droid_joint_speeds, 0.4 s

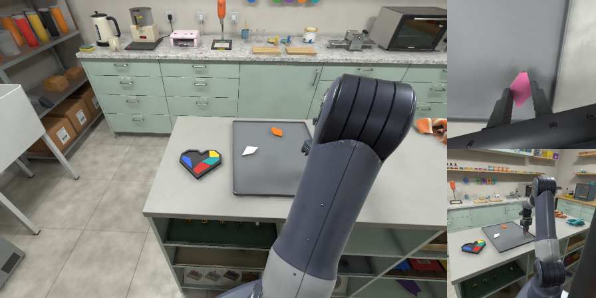R joints 46 34 80 0 67 -43, 388 -341 48, 0 0 -100, -5 -100 0, 30. Torso joints 418. Base. Head -20 42. Camera 19 124 591, 70 -25 -67, -34 -94 0

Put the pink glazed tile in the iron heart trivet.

[0.00, -0.01, 0.00, 0.00, 0.01, 0.00, 0.83, 0.000, 0.000, 0.000, 0.000, 0.00, 0.00]
